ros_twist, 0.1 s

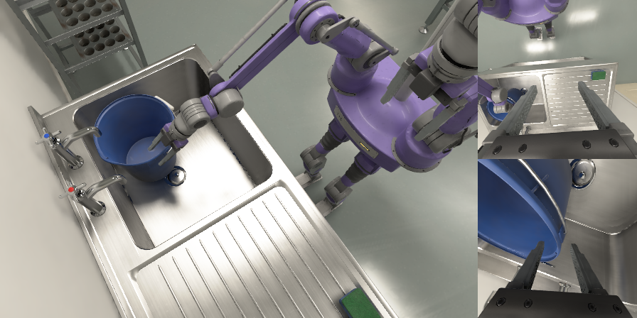R 715 -265 879, 61 -15 -77, -9 96 -26, 50. L 314 157 1379, 0 0 -100, 0 100 0, 80. Camera 743 260 1901, -23 -33 -92, -85 53 2

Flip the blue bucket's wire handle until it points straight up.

right_twist: {linear: {x: -0.142, y: -0.020, z: 0.110}, angular: {x: 0.51, y: 0.06, z: -0.38}}
right_gripper: {position: 0.055}
left_twist: {linear: {x: 0.000, y: 0.000, z: 0.000}, angular: {x: 0.00, y: 0.00, z: 0.00}}
left_gripper: {position: 0.080}
